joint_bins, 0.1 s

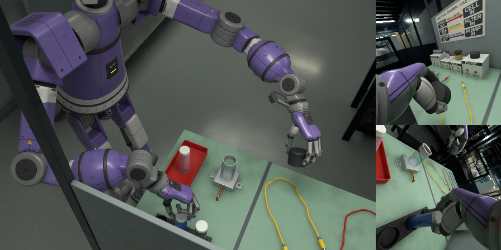R joints 33 46 -35 109 30 -59 -7, 487 -223 130, 27 -30 -92, 75 66 0, 29, tips 15 25 124, 24 69 125, 6 70 125, -10 40 64. L joints 81 26 -76 45 107 -33 -17, 686 120 205, 10 -41 -91, -92 31 -25, 52, tips 15 -15 124, 21 -81 126, 4 -82 126, -12 -76 122. Torso joints 523. Base. Camera 771 -612 1137, -36 53 -77, 82 58 1

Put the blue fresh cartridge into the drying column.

128 128 128 128 128 128 128 37 128 128 128 128 127 128 128 127 128 128 128 127 128 128 128 128 128 128 128 98 128 128 128 128 128 128 128 128 128 128 128 128 128 128 128 128
